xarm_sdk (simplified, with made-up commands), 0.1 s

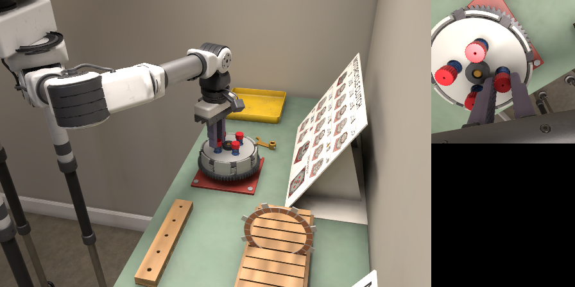R 647 85 116, 0 0 -100, -41 -91 0, 20. Base. Camera 895 -813 685, -23 82 -53, 97 25 -3
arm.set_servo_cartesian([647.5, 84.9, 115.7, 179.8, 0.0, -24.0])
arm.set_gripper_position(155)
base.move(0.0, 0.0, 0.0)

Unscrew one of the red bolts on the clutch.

arm.set_servo_cartesian([649.6, 85.9, 115.6, 179.8, 0.0, 5.5])
arm.set_gripper_position(3)
base.move(0.1, 0.0, 0.0)
